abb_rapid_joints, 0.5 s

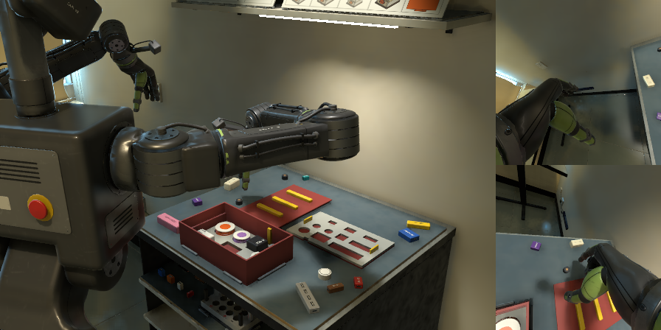R joints 93 57 -101 103 80 -48 29, 516 -209 97, -10 8 -99, 91 41 -6, 49, tips 15 3 125, 15 91 125, 6 44 74, -10 41 66, -21 39 60. L joints 94 26 -69 91 60 -95 58, 567 87 281, 0 0 -100, -100 0 0, 96, tips 15 12 123, 21 -106 124, 4 -106 125, -13 -107 122, -28 -104 102. Torso joints 379. Base. Camera -637 -565 640, 89 26 -38, 28 -96 -2
T_ROB_R: MoveAbsJ [92.9,56.9,-101.4,103.2,80.1,-47.8,28.6], vmax, fine, tool0;
T_ROB_R: g_MoveTo 49.3;
T_ROB_R: Set_thumb [15.3,2.9,124.6];
T_ROB_R: Set_index [15.1,90.7,125.5];
T_ROB_R: Set_middle [6.4,43.8,74.2];
T_ROB_R: Set_ring [-9.9,40.6,65.9];
T_ROB_R: Set_little [-21.4,38.7,59.9];
T_ROB_L: MoveAbsJ [93.7,26.0,-68.8,90.7,60.4,-94.8,57.8], vmax, fine, tool0;
T_ROB_L: g_MoveTo 96.0;
T_ROB_L: Set_thumb [15.0,12.0,123.1];
T_ROB_L: Set_index [21.1,-105.6,124.2];
T_ROB_L: Set_middle [4.0,-106.2,125.3];
T_ROB_L: Set_ring [-12.6,-106.9,121.5];
T_ROB_L: Set_little [-28.1,-104.4,102.2];
Set_torso [379.1];
Set_base [0.0,0.0,0.0];

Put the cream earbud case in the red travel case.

T_ROB_R: MoveAbsJ [90.3,34.9,-101.3,86.9,56.0,-58.6,81.5], vmax, fine, tool0;
T_ROB_R: g_MoveTo 49.0;
T_ROB_R: Set_thumb [15.3,3.0,124.6];
T_ROB_R: Set_index [15.1,90.8,125.5];
T_ROB_R: Set_middle [6.3,43.9,74.1];
T_ROB_R: Set_ring [-10.0,40.7,66.0];
T_ROB_R: Set_little [-21.2,38.6,60.0];
T_ROB_L: MoveAbsJ [94.6,25.7,-68.4,90.0,61.0,-95.5,57.4], vmax, fine, tool0;
Set_torso [370.4];
Set_base [-0.1,0.1,0.0];
